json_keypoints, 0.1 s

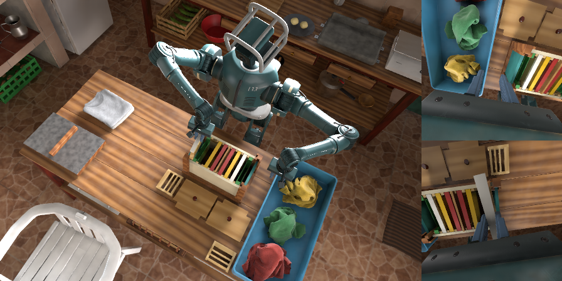R 396 -63 298, 7 -5 -100, 10 -99 6, 17. L 402 335 303, 0 0 -100, -1 -100 0, 36. Base. Camera 1020 252 1548, -45 -18 -88, -47 88 6
{"right": {"points": [387.7, -56.5, 417.8, 393.9, -44.2, 297.1, 397.4, -80.9, 299.2]}, "left": {"points": [402.3, 334.2, 422.8, 401.4, 306.7, 302.7, 402.1, 362.4, 302.9]}, "base": [0.0, 0.0, 0.000]}

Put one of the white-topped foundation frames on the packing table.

{"right": {"points": [405.2, -92.9, 413.1, 418.9, -95.0, 293.5, 423.1, -114.8, 296.1]}, "left": {"points": [402.1, 334.2, 423.0, 401.2, 306.7, 302.9, 401.9, 362.4, 303.0]}, "base": [-0.1, -0.2, 0.000]}
